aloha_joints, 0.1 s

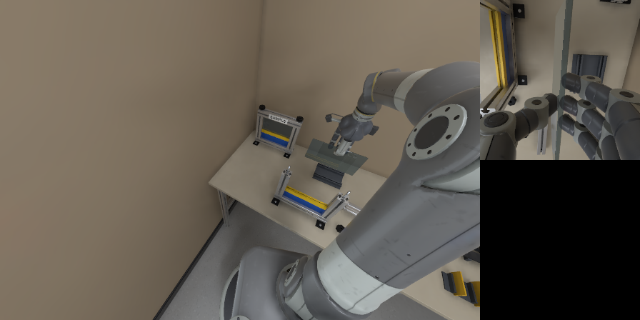R joints 28 12 14 99 -24 74 -14, 567 -149 336, 10 -4 -99, 93 -34 11, 0, tips 0 -13 175, 30 10 178, 0 10 178, -30 9 178. Torso joints 806. Base. Camera 16 171 822, 64 12 -76, 19 -98 0
[0.489, 0.206, 0.237, 1.730, -0.426, 1.299, -0.245, 0.00, 0.000, -0.013, 0.175, 0.030, 0.010, 0.178, 0.000, 0.010, 0.178, -0.030, 0.009, 0.178, 0.806, 0.000, 0.000, 0.000]

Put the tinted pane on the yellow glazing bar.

[0.483, 0.087, 0.243, 1.791, -0.424, 1.382, -0.272, 0.00, 0.000, 0.015, 0.159, 0.030, -0.005, 0.171, 0.000, -0.005, 0.171, -0.030, -0.008, 0.170, 0.806, 0.000, 0.000, -0.001]
